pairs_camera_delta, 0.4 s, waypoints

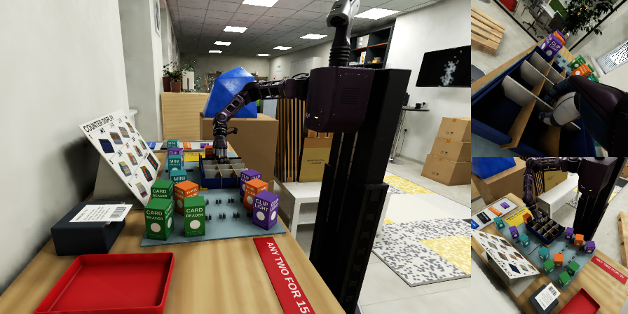R -58 19 1023, -5 97 22, 12 22 -97, 20, tips 13 23 105, 20 56 105, 5 56 105, -8 34 54, -18 33 49. Base. Camera 386, 4 -95 -30

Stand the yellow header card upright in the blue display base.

position x=-2 y=-18 z=-3 rotation rx=-0.3 ry=+2.3 rz=+0.5 grip=+3 thumb thumb_x=+0 thumb_y=-3 thumb_z=+0 index index_x=+0 index_y=+2 index_z=+0 middle middle_x=+0 middle_y=+3 middle_z=+0 ring ring_x=+0 ring_y=+0 ring_z=+1 little little_x=+0 little_y=+0 little_z=+0 | base forward=+0 left=+0 turn_left=+0.0
